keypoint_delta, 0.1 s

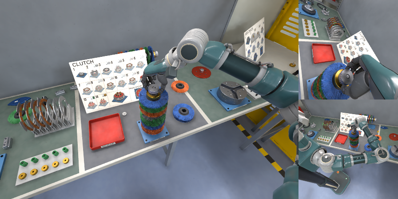R 17 384 393, 0 100 1, -89 0 46, 38, tips 13 19 124, 23 74 126, 4 70 126, -12 63 122, -28 65 109. Base. Head -3 49. Camera 692, 0 75 66, 100 0 0

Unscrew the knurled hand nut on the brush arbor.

R500501500506500497498501501t500500500i500501500m500502500r500503500l500503500 B500500500
